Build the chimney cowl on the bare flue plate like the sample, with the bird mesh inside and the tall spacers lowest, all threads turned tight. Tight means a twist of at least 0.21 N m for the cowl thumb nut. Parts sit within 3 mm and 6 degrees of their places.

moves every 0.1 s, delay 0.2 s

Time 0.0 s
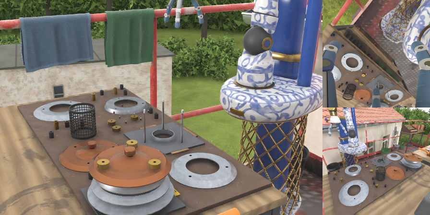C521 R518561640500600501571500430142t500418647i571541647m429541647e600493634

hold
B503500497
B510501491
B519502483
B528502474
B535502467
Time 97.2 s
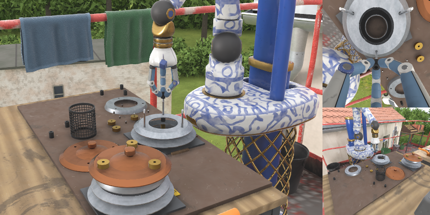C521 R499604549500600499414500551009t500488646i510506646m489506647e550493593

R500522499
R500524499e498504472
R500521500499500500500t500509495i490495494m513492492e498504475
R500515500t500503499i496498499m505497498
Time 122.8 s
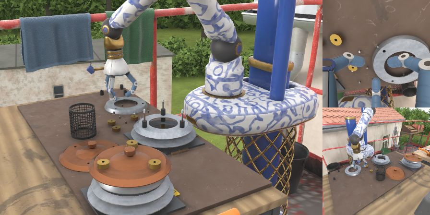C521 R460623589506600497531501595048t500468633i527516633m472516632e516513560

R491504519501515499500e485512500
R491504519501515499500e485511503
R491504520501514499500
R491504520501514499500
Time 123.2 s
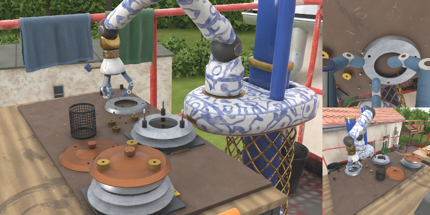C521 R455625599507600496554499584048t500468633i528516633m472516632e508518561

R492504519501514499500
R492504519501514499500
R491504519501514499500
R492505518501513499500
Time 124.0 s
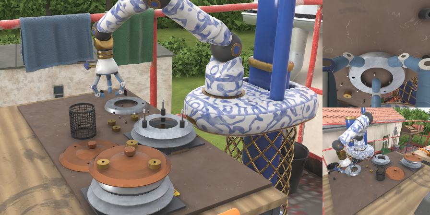C521 R449630614508600496582496558048t500468633i528516633m472516632e496528567

hold
hold
R501505500500501501500
R502511500
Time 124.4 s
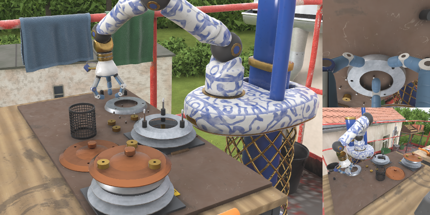C521 R449632615509600496582495557048t500468633i528516633m472516632e494529567

R502514500
R500514500
R500511500
R500506500
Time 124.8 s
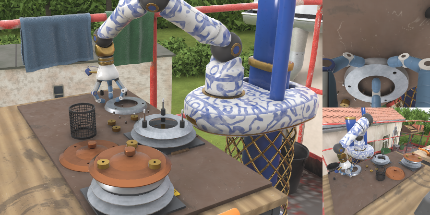C521 R449637615508600496582496557048t500468633i528516633m472516632e493531567

R500502500
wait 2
Rt500504500i496498501m505497500
hold
Rm501499500
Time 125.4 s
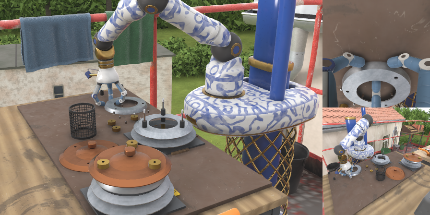C521 R449639615508600496582496557048t500468632i527516632m472516632e492532567

Rt500499500i500499500m501499499
Rt500501499i497498498m505497497
Rt500503498i494496497m508495496
Ri494497498
Rt500503499m507496497
hold
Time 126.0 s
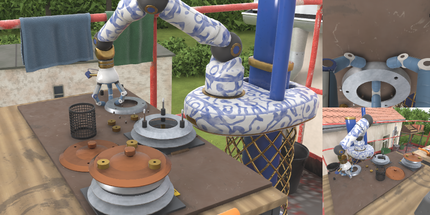C521 R449639615507600496582496557044t500470632i526514631m474515632e492532567

hold
R500500499
R500499499
R500497499
R501494500i493499498
R501491500t500503499m507495497
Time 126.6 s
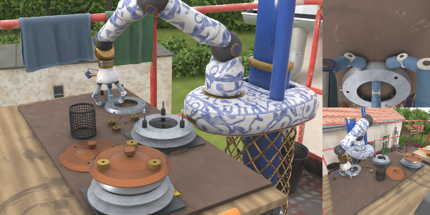C521 R449639615508600496582496557043t500470632i526513632m474515632e492532567

R500490500
Rm508495496
R500498500i494500498
hold
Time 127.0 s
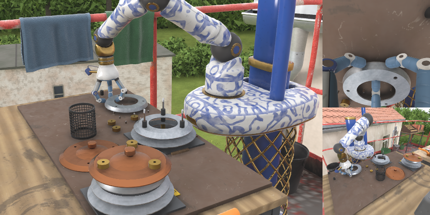C521 R449635615507600496582496557043t500470632i525513632m473515633e494530567

hold
R501492499499499499500t500504499i494500498m509495496
R502485495499498499500m510495495e507494495
R508482484500493500500i493500497
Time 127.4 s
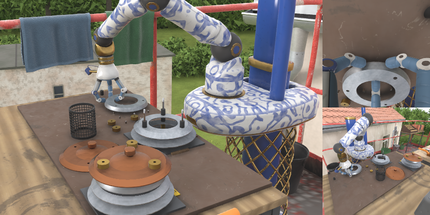C521 R449635615508600496582496557043t500470632i525513632m473515633e494530567

R514481471500487500500
R517479462500483500500
R519477458500480500500
R520477456499479500500
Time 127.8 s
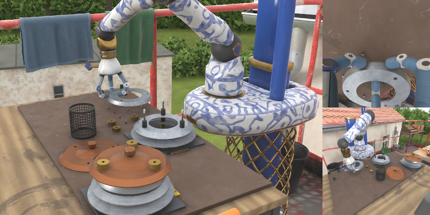C521 R453628607508600497575496566043t500471633i525514632m473515633e501524562

R520477456499480500500
R520477456500480499500e541482491
R521477456500479499500e539485493
R520477456500479499500
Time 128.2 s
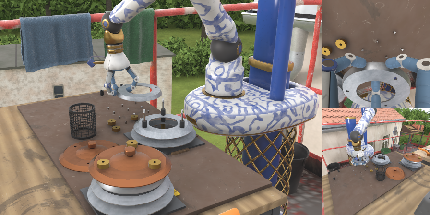C521 R461618588507600499552497586043t500471633i525514632m473515633e519513557

R520478457500480499500
R521483455500479499500
R521488453500478499500
R521494452500478499500
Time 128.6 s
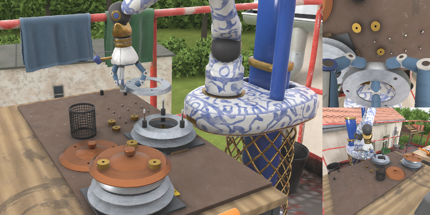C521 R470607568507600502522497597043t500471633i525514632m473515633e537506556

R521499452499478498500
R521500452499478498500
R521500452500478499500
R521500453500478499500e512507488
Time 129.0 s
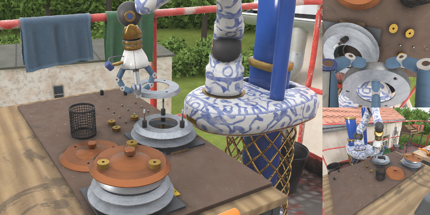C521 R479604547507600505488496599043t500471633i525514632m473515633e547504556

R520500455500479498500
R516500463499483498500
R512501473499488499500t500503498i493501498
R507504484500493499500
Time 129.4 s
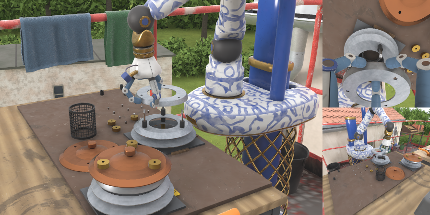C521 R489605523507599508452496588043t500471633i525514632m473515633e552507551

R503507493500497499500
hold
hold
hold
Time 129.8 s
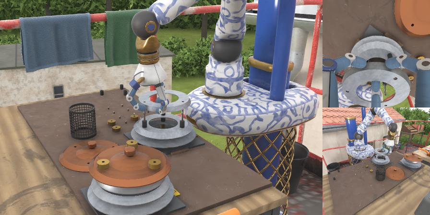C521 R492607517507599508444497583043t500471632i524514632m473515633e552509548

hold
R500503500500499501500
R500507500499499501500
R500509500
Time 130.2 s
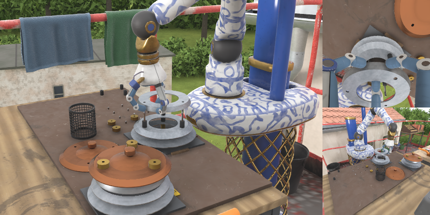C521 R492607517507599508444497583043t500471632i524514632m473515633e552509548

R499509501500500501500
R500508500
R500506500
R500504500
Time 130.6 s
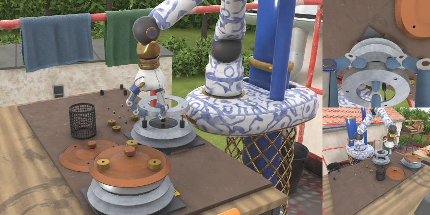C521 R492611517505600507443497582043t500471632i524514632m473515633e552510547

R500503500
hold
hold
hold
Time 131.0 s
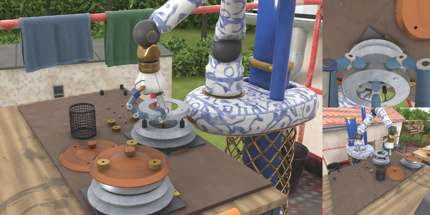C521 R492613517505600507443497582043t500471632i524514632m473515633e552510546

R500500500
R500501501
R500503501
R500504500
R500504500
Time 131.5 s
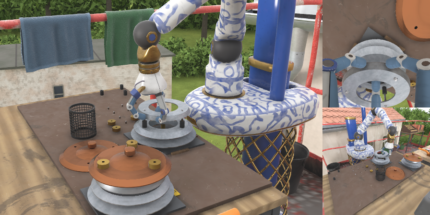C521 R492614517505600507443497582043t500471632i524514632m473515633e552510546

hold
R501501500
R501500500
hold
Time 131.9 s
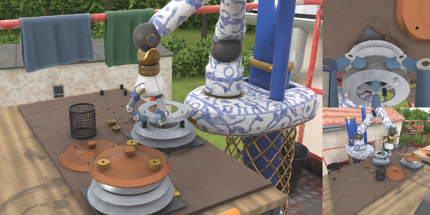C521 R492615517505600507443497582043t500471632i524514632m473515633e552511545

hold
R500504500
R500508500
R499510500500499500500
R499510500
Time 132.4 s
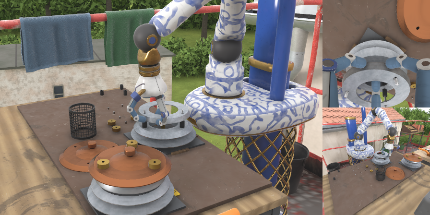C521 R492616517505600507443497582043t500471632i524514632m473515633e551511545

R500507500
R500505500t500502499i495500498m507496496
Rt500501500i498500500m503499499
Rt500499500i501500500m499500500
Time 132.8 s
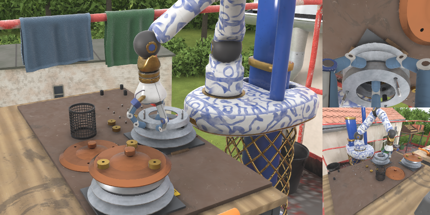C521 R492621517505600507443497582043t500471632i524514632m473515633e550513543

Rt500498500i501501500m499501500
Rt500498500i502501500m499501501
Rt500498500i502501500m499501501
R500500500
Ri501501500m501500499
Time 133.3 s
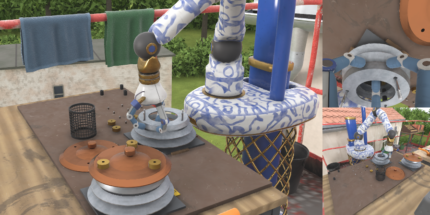C521 R492621517505600507443497582047t500469633i526515632m471516634e550513543

Ri501501500
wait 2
R500493500
R500485502
R498475510498500501500
R496468519497500502500
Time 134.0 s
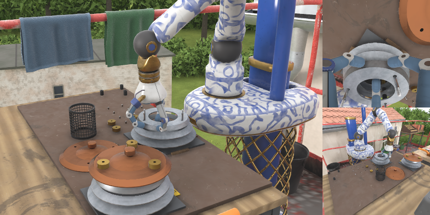C521 R492620517505600507443497582048t500468632i527516632m472516633e550513543

R495471524497500502500e506480528
R495478523497500502500
R496486517498500502500
R497492511498500501500
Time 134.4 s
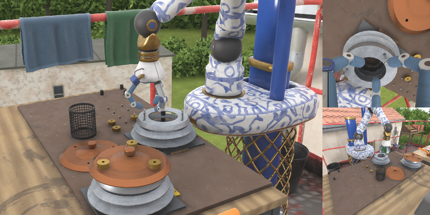C521 R490607525502600502443499582048t500468632i527516632m472516633e553505554

R499497505
hold
hold
R500500500
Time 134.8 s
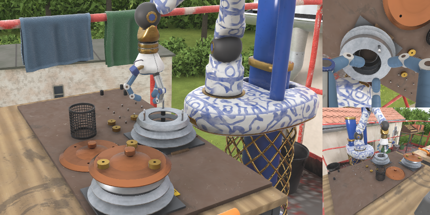C521 R489604529500600499443501582048t500468632i527516632m472516633e553501561

Rt500494505i505503505m495503505
Rt500480513i519511513m482511513
Rt500462515i529517515m471517515
Rt500461508i533519509m467519508
Rt500474501
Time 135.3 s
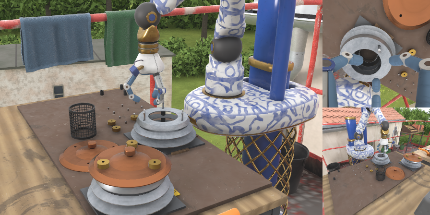C521 R489604529500600500443501582063t500460639i534520639m466520639e553501561

Rt500486498i515509498m485508498
hold
Ri504502499
Rm499501500
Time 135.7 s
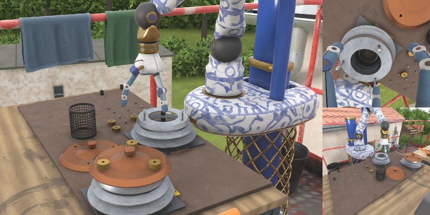C521 R489604529500600500443500582136t500423647i565538648m435538648e553501561

R500499500t500507500i497498500m504498500
R499496502t500513500i491495500m509495500
R498494506t500512500i489494500m510494500
R496497516500498501500t500509500i490494500m510495500
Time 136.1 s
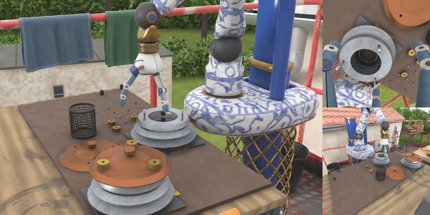C521 R489604529500600500443500582142t500420647i570540647m430540647e553501561

R493501528500497501500t500506500i490494500m510494500
R490503540500496500500t500504500i490494500m510494500
R488504547500495500500t500504500i490494500m510494500
R488504549500494500500t500506500i490494500m510494500
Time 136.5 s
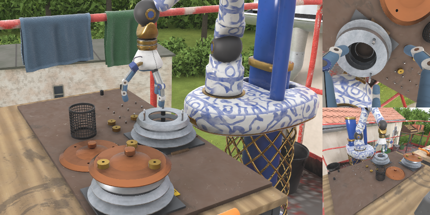C521 R487602537500600499441500581115t500434647i557533647m443533647e552499566

R488504549501494500500t500507500i490494500m510494500
R488505549501495500500t500508500i490494500m510494500
R488507549501495500500t500509500i490494500m510494500
R488510548500494501500t500509500i490494500m510494500
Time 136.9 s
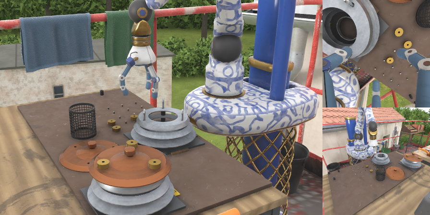C521 R482604558500600499434501575092t500441647i544526647m455526647e548496576

R487511547500494501500t500508500i489494500m511494500
R487511548501495500500t500510500i489494500m511494500
R487512548501495501500t500512500i489494500m511494500
R487512548501495501500t500512500i494497500m506496500
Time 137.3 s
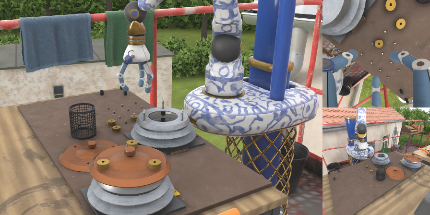C521 R477608577500600499428501570070t500451647i534520647m465520647e542496579

R487511548501495501500t500513500i495497500m505497500
R487511548501494501500t500513500i497498500m504498500
R487511548501494501500t500502499i495497499m505498499
R487511548501495500500t500505498i491495497m509495497
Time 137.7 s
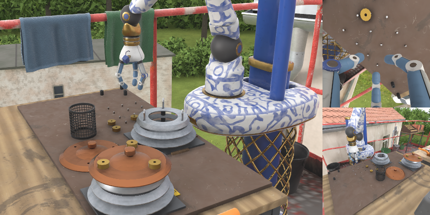C521 R471614602500600499423500563042t500466647i523513647m477513647e530499579

R487510548501495500500t500502500i499499500m501499500
R488510548500495501500t500506499i497498499m503498499e470515516
R489511545500495501500t500500501i504502501m496502501e472515518
R490511536501496501500t500501500i501501500m499501500
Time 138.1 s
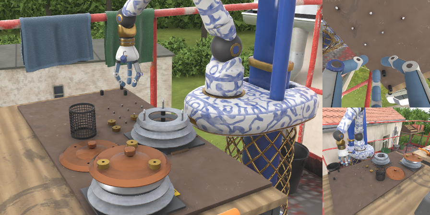C521 R465619624501600500417501556027t500474646i516509645m483510645e515504584

R493511526501497501500i503502501m497502501
R497511514
R499509505
R500505500
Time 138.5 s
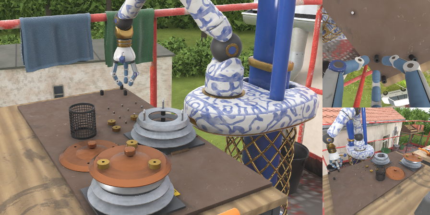C521 R462624640500600499414500551029t500476646i519511646m481511646e505511592

hold
hold
R500500500
R500504500i499499500m501499500
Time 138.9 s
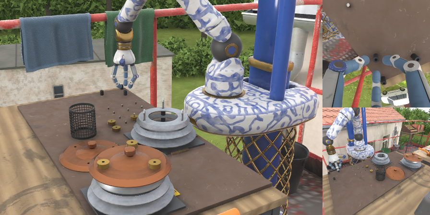C521 R461627641500600500414500551031t500476646i520512647m480512647e503512593

R500508500t500504499i495497498m505497498
R500511500t500501500i498499500m502499500
R500513500t500504500i496498500m504498500
R500510500t500503501
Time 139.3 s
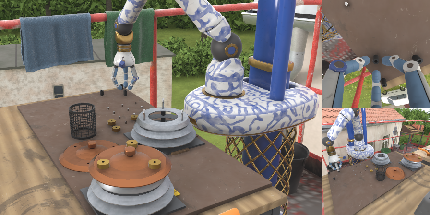C521 R461630641500600500414500551026t500478646i518510646m482510646e502513593

R500506500i497498500m504498500
Rt500504500i496498500m504498500
Rt500505500i496498500m504498500
Rt500505500i496498500m504498500
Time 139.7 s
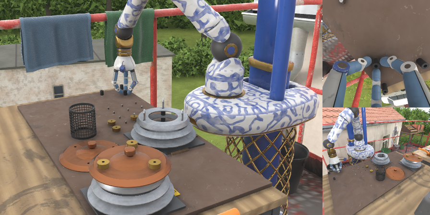C521 R462634641500600500414500551019t500481647i515509646m486509646e500515594

Rt500505500i496498500m504498500
Rt500501500i500499500m500499500
R500499500t500505497i494496496m506496496
R500494500t500509495i488493492m512492492
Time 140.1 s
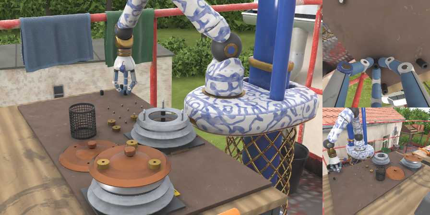C521 R461633641500600500414500551012t500486647i512507647m489507647e500515594

R500489500t500513493i484491490m516491490
R501488500
R500489500i486492492
R500493500m513491492
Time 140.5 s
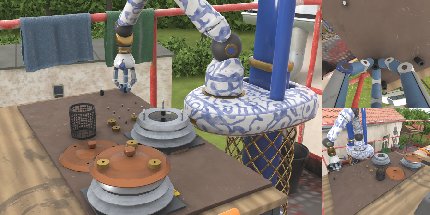C521 R461630641500600500414500551009t500486646i510506645m490506646e501514594

hold
hold
R502498493
R505495485
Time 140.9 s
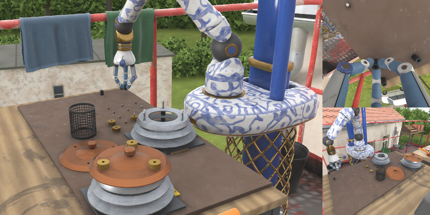C521 R461628641500600500414500551008t500486646i510506645m490506646e503512593

R510491472
R515488461
R517486454e531483478
R517486452i487491492e534484480
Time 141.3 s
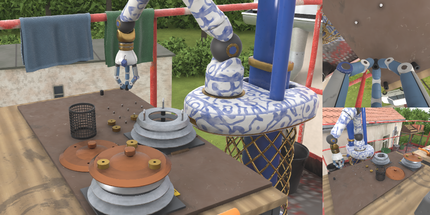C521 R465625632499600500414499551008t500486646i510506645m490506646e508509590

R517486452499499499500e537485486
R518486452
R518486451
R517486452500500499500
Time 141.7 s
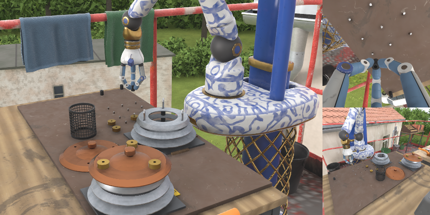C521 R472618611499600500414499550008t500486646i510506645m490506646e524501582

R517485452
R518485452
R518486453
R519486453
